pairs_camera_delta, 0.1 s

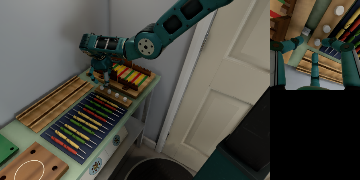R -159 -43 895, -9 73 67, -51 55 -67, 46, tips 0 -39 153, 23 13 152, -24 14 153. Base. Camera 653, 10 -73 -67

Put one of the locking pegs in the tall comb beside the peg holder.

position x=+0 y=+13 z=+13 rotation rx=+0.1 ry=+0.0 rz=+0.1 grip=-1 thumb thumb_x=+0 thumb_y=+0 thumb_z=+0 index index_x=+0 index_y=+0 index_z=+0 middle middle_x=+0 middle_y=+0 middle_z=+0 | base forward=+0 left=+0 turn_left=+0.0
